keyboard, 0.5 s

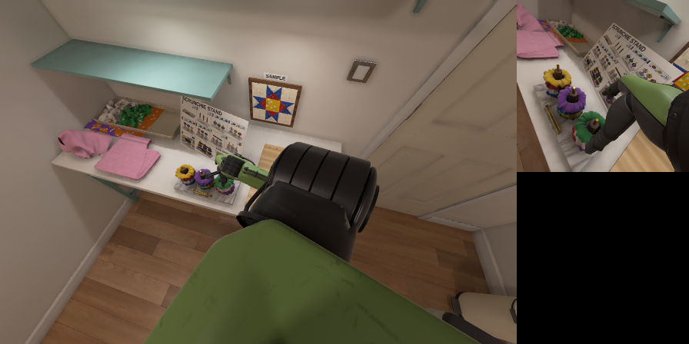R -168 669 380, -22 97 -6, -28 0 96, 96, tips 15 -12 123, 24 105 124, 6 106 126, -10 41 66. Base. Head -58 60. Camera 1611, 0 87 50, 100 0 0

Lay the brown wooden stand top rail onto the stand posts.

> d1 r7 e1
